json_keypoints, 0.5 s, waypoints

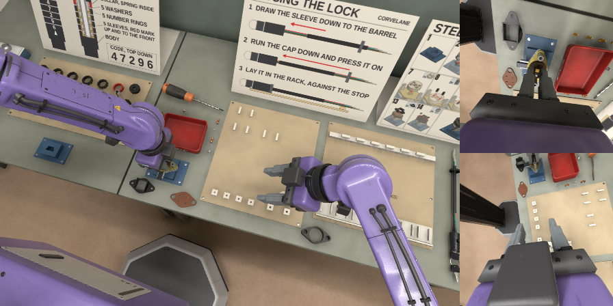R 399 -237 177, -5 64 -77, 100 7 0, 51. L 396 35 72, 0 0 -100, 100 7 0, 14. Base. Camera 218 -217 787, 34 13 -93, 34 -94 0
{"right": {"points": [404.1, -314.0, 268.5, 363.1, -239.7, 176.5, 433.9, -234.5, 176.6]}, "left": {"points": [396.5, 35.5, 192.1, 413.3, 36.2, 72.0, 379.1, 33.8, 72.1]}, "base": [0.0, 0.0, 0.000]}

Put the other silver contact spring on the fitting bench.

{"right": {"points": [404.1, -313.9, 268.5, 363.1, -239.6, 176.5, 433.9, -234.4, 176.6]}, "left": {"points": [396.7, 35.5, 191.8, 409.3, 36.0, 71.7, 383.0, 34.1, 71.8]}, "base": [0.1, 0.1, 0.000]}
